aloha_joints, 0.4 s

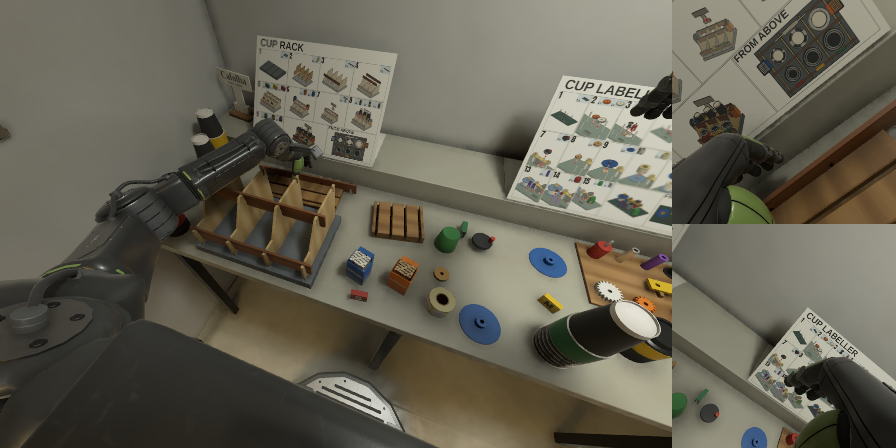R joints 93 47 -46 105 -109 112 -134, 475 -241 433, 0 0 -100, 100 0 0, 96, tips 15 -12 123, 21 106 124, 4 106 125, -13 107 122, -28 104 102. L joints 53 45 -52 77 44 -60 29, 619 330 74, 0 3 -100, -100 -4 0, 96, tips 15 12 123, 21 -105 125, 4 -106 125, -13 -107 121, -27 -101 104. Torso joints 420. Base. Head 20 52. Camera 94 26 602, 58 21 -79, 34 -94 0
[0.919, 0.785, -0.912, 1.349, 0.772, -1.051, 0.507, 1.00, 0.015, 0.012, 0.123, 0.021, -0.105, 0.125, 0.004, -0.106, 0.125, -0.013, -0.107, 0.121, -0.027, -0.101, 0.104, 1.620, 0.814, -0.801, 1.837, -1.899, 1.954, -2.339, 1.00, 0.015, -0.012, 0.123, 0.021, 0.106, 0.124, 0.004, 0.106, 0.125, -0.013, 0.107, 0.122, -0.028, 0.104, 0.102, 0.420, 0.000, 0.000, 0.000, 0.351, 0.908]

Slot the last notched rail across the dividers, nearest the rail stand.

[0.922, 0.777, -0.914, 1.335, 0.761, -1.032, 0.491, 0.83, 0.015, -0.001, 0.124, 0.021, -0.092, 0.125, 0.004, -0.093, 0.125, -0.013, -0.094, 0.121, -0.027, -0.089, 0.109, 1.619, 0.814, -0.801, 1.837, -1.899, 1.954, -2.339, 1.00, 0.015, -0.012, 0.123, 0.021, 0.106, 0.124, 0.004, 0.106, 0.125, -0.013, 0.107, 0.122, -0.028, 0.104, 0.102, 0.420, 0.000, 0.000, 0.000, 0.349, 0.907]
